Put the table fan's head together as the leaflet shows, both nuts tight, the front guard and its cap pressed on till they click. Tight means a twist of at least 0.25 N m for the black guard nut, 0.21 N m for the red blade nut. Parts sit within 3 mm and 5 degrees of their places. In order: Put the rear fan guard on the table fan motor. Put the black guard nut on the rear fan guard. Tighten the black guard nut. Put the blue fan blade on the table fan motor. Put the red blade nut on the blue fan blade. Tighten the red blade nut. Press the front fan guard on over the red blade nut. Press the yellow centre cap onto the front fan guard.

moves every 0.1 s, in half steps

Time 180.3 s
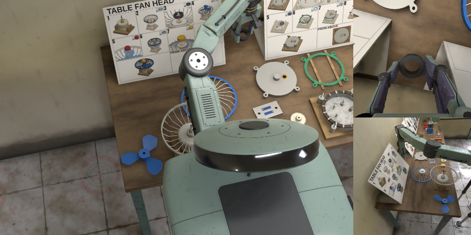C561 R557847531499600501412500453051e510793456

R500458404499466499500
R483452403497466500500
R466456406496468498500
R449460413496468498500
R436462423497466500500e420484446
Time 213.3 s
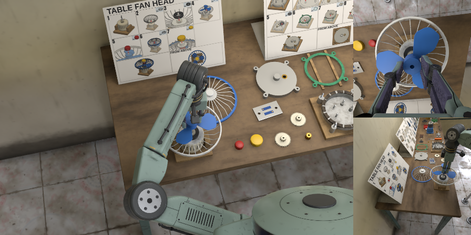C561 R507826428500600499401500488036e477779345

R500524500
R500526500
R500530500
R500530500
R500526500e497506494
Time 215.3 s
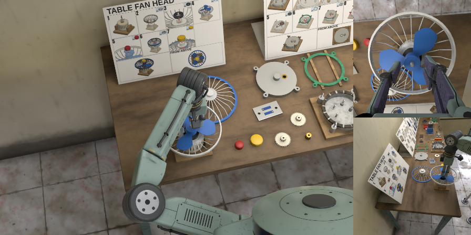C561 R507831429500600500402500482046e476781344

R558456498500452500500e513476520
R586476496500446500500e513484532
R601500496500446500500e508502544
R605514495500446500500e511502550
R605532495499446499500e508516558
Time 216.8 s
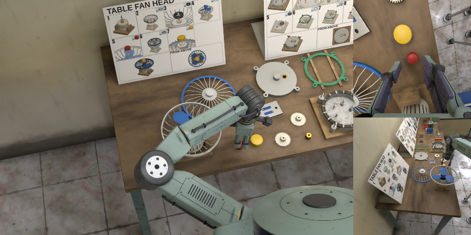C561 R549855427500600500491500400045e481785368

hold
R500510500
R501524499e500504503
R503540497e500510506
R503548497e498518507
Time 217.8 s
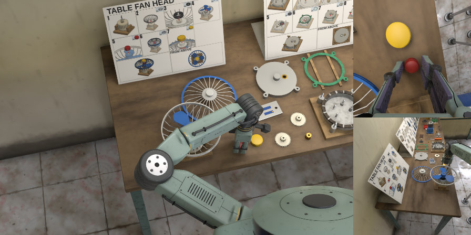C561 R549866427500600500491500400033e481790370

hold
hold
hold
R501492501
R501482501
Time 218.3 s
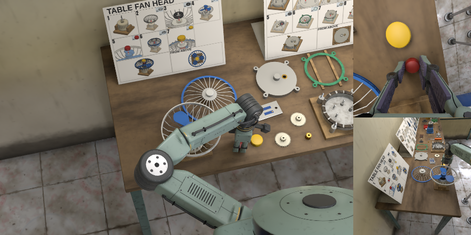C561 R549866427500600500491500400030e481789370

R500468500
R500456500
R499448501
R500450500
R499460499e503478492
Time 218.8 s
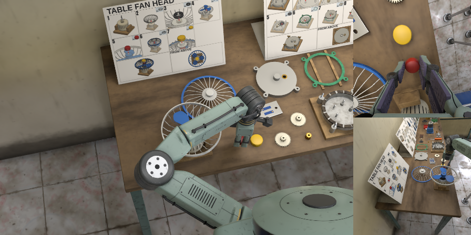C561 R549854427500600500491500400030e481785368

R500476500e503484494
R500490500
hold
hold
hold
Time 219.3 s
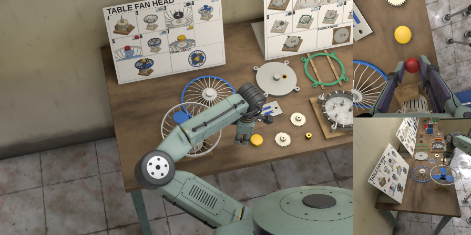C561 R549851427500600500491500400030e482783367

R499488501500486500500
R496472501500474500500e497502497
R484448501500468500500e492506488
R472430502500468500500
R450422503500468500500
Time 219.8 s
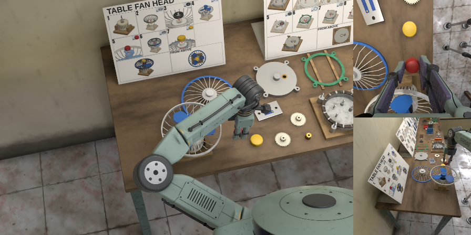C561 R546841427500600500512500401030e481782364

R431422502500468500500
R415428503500466500500
R409438506499466501500
R405456504499468501500e496484452
R401476502500468500500e493490454
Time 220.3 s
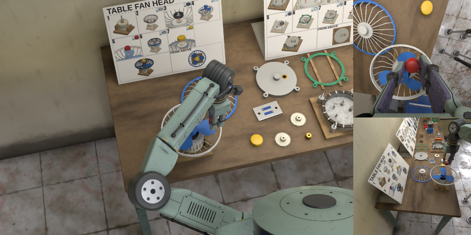C561 R522823428500600500544500410030e479777351

R402500504500468500500e490502460
R416520504499468501500
R446530504500468503500
R477526502501470501500
R494516500501482501500
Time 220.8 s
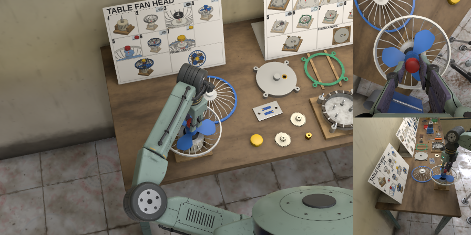C561 R507828428500600500567500426030e477778344

R500506500
hold
R501500501500500500500
hold
R501502501
R503504500
R503506500500508500500
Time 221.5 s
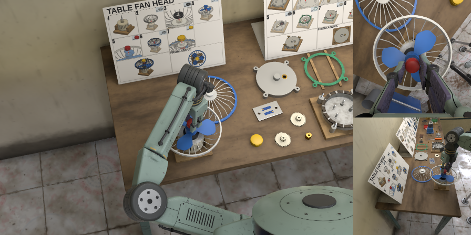C561 R507829428500600500568500426030e477778344

R500508500500516500500
R500508500500526500500
R500508500500534500500
R501508501500546500500e496516504
R501510501500558500500e494520505
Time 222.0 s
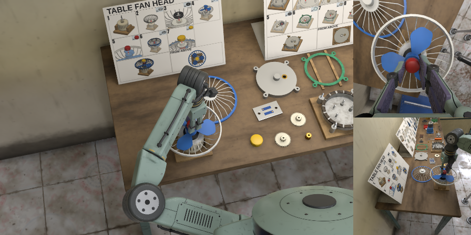C561 R507831428500600500546500411030e475782345

R503504500500582500500e491528508
R503504500500606500500e488538511
R503504500500618500500e488540511
R503504500499622499500e497514503
R503504500499620499500e499506501
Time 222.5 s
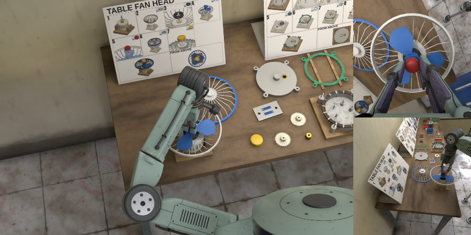C561 R507831428499600500458500409030e473788347

R503504500500622500500e500500500
R503504500500620500500e500500500
R501504501500622500500e500504503
R501504501499622499500e501500501
R501504501500622500500e498506504
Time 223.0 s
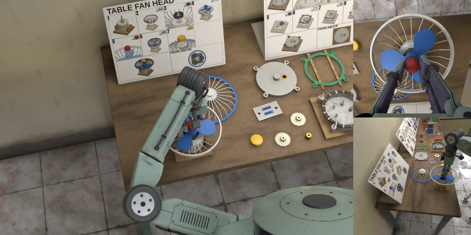C561 R507831428500600500400500497030e473789346

R501502501500620500500e501496499
R501502501500620500500e499502501
R501502501500622500500e501496499
R501502501500620500500e500500500
R501502501500620500500e500502500
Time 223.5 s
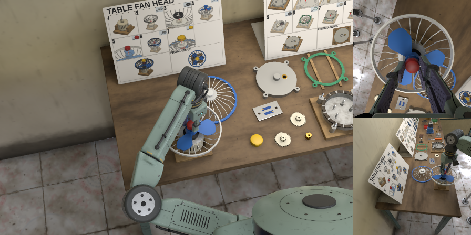C561 R507831428500600500450500587030e473789346

R501502501500622500500e500500500
R501500501500620500500e499506501
R501500501500622500500e500496500
R501500501500620500500e500504503
R503500503500618500500e503494500
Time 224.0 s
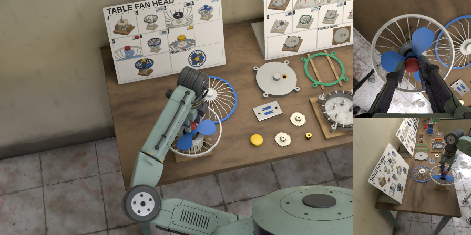C561 R507831428500600500555500584030e473789346

R503498503500620500500e501500501
R501498501500612500500e497514506
R501498501500572500500e497516508
R501498501500528500500
hold
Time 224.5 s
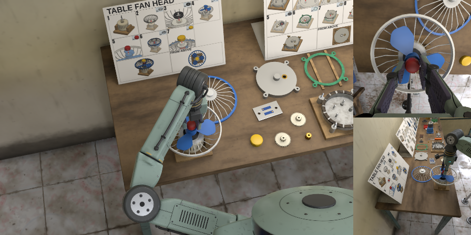C561 R507831428500600500597500524030e473791347

R503498500500500500500
R503498500500500500514
R503498500500498500512
R501498501500488500500
R500500500500450500500e503484494
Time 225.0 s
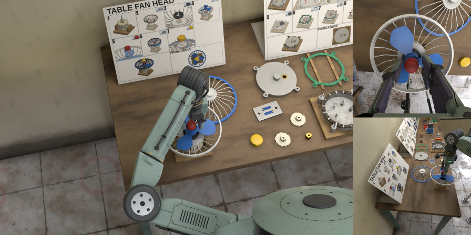C561 R507831428500600500597500526042e473791347

R500500500500408500500e506470489
R500500500500388500500e510462488
R500500500500384500500e510460488
R499500499500382500500e512460486
R500498500501384499500e509468489
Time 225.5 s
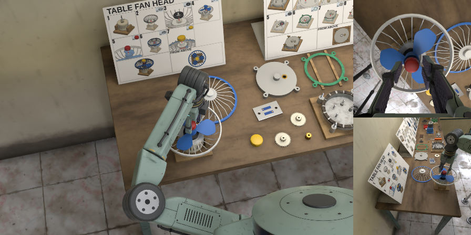C561 R507831428500600500535500594042e475781345

R500500500501382499500e503490494
R500500500500384500500e501496499
R500500500500382500500e499504501
R500498500500384500500
R500500500500384500500e499504501
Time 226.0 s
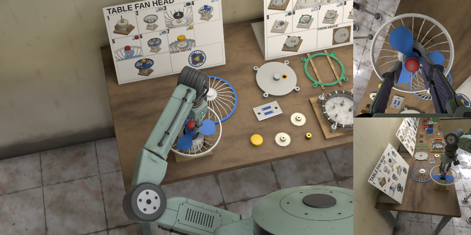C561 R507831428500600500427500569042e476779344

R500500500500384500500e500504500
R501502501500382500500e499506501
R500500500500382500500e500498500
R500500500500382500500e499502501
R500500500500380500500e500498500
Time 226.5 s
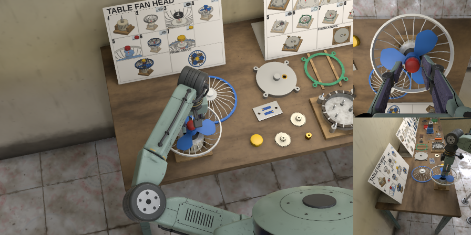C561 R507831428500600500405500470042e476780344

R501500501500384500500e499504501
R500500500500382500500e501498499
R500500500500384500500e499504499
R500500500500390500480e502492496
R500500500500428500500
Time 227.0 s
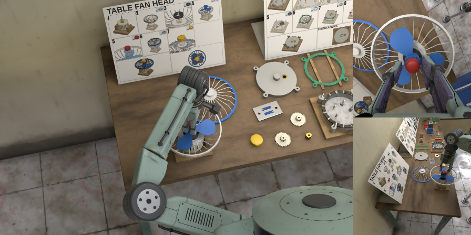C561 R507831428500600500476500403041e476779344

R500500500500476500500
R500500500500540500500
R500500500501590499500e489534505
R500500500501614499500e488540508
R501500501500620500500e488540511
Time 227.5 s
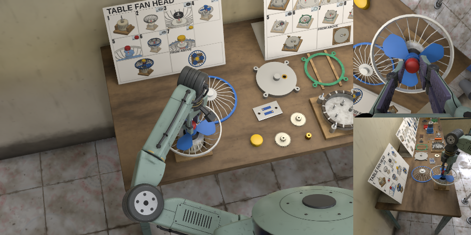C561 R507831428500600500433500426030e475784345

R501500501500618500500e488540514
R501500501500618500500e494520505
R501500501500616500500e499504501
R501500501500618500500e500504500
R501500501501620499500e501498499
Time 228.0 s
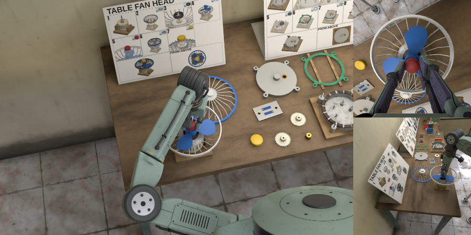C561 R507831428499600500406500533030e473789346

R503500503501620499500e499506501
R503500503500618500500e500494500
R503500503500618500500e500502503
R503500503500620500500e501496499
R503500503500620497500e500502500
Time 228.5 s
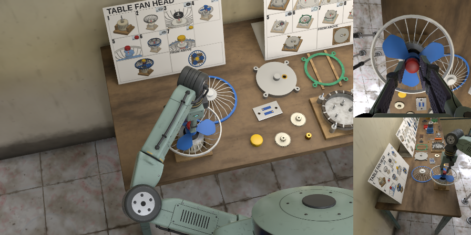C561 R507831428499600500483500599030e473789346

R504500502500620497500e500500500
R504500502500620500500e500498500
R504500502500620500500e500504503
R504500502500620500500e500496500
R504500502499620499500e498506504
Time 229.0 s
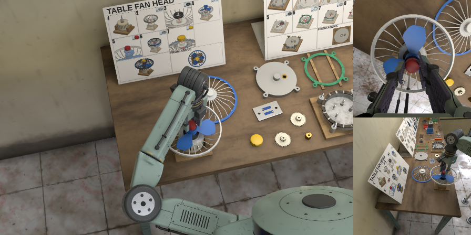C561 R507831428499600500579500561030e473789346

R506500500499612499500e498506504
R504500499499572499500e500502503
R504500499500528500500
hold
hold
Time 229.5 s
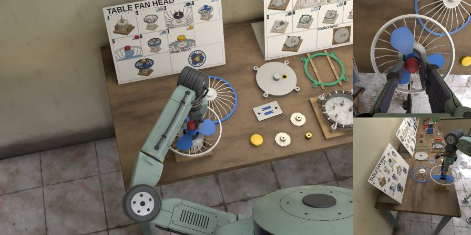C561 R507831428499600500597501524030e473789347

R504500499499498499514
R504500499499490499512
R503500500500450500500e504484496
R501500501500408500500e509468489
R500500500500386500500e512460486
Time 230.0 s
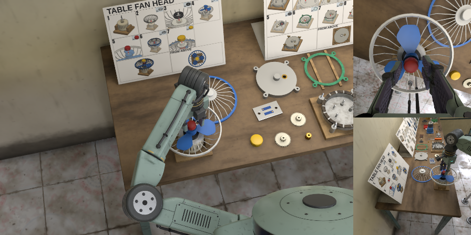C561 R507831428500600500577500563042e474786346

R499500499500384500500e512458486
R499498499500382500500e507472490
R500498500501384499500e502492496
R500500500501384499500e500502500
R500500500500384500500e500502500
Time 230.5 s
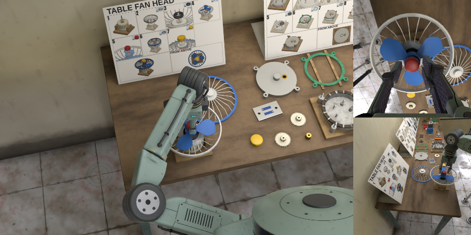C561 R507831428500600500493500600042e476780344

R500500500500382500500e501502501
R500500500500384500500e501500501
R500500500500384500500e503490497
R500500500500382500500e500498500
R500500500500384500500e500496500
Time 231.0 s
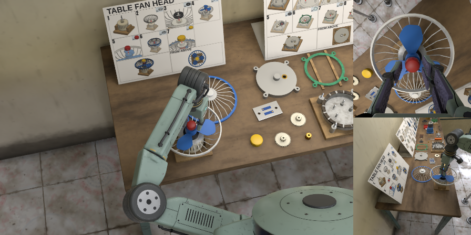C561 R507831428500600500405500532042e476780344

R501500501500384500500e499504501
R500500500500384500500e501496499
R500502500500382500500e499506501
R500500500500384500500e501498499
R501500501500384500500e499504501
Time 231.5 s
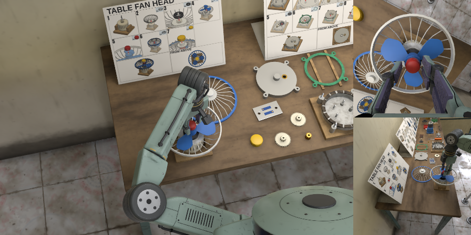C561 R507831428500600500426500433042e476780344

R500500500500384500500e501496499
R500500500501392499479e497508500
R499500499500430500500e496510501
R500500500500476500500
R501500501500540500500
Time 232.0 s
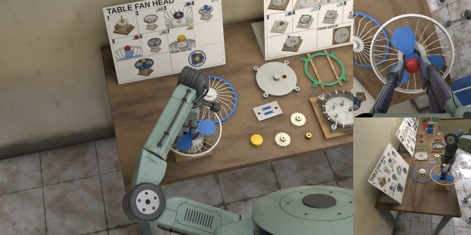C561 R507831428500600500476500403031e476781344

R501500501500590500500e490532510
R501500501500612500500e490538510
R500500503500618500500e491540511
R500500503500620500500e496516504
R500500503500620500500e499502501
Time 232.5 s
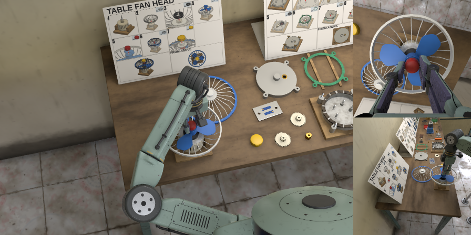C561 R507831428500600499405500469030e474788346

R501500501501618499500e497510503
R501500501501620499500e500502500
R503500503501622499500e499504501
R503500503500618500500e501494499
R503500503500618500500e501500501
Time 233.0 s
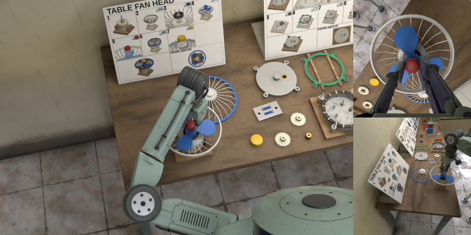C561 R507831428499600500427500569030e473789346

R503500503501620499500e500498500
R503500503501620499500e500500500
R503500503501620499500e499502501
R504500502500620500500e501498501
R504500502500622500500e500504503
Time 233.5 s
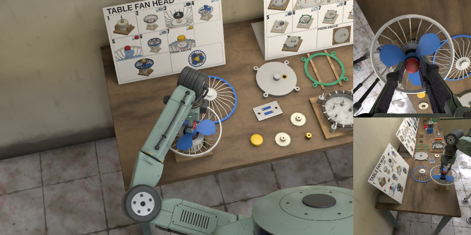C561 R507831428499600500525500597030e473789346

R504500502499620499500e503496500
R504500502499620499500e500502503
R504500502499622499500e500494500
R503500500500612500500e500498500
R503500500500572500500
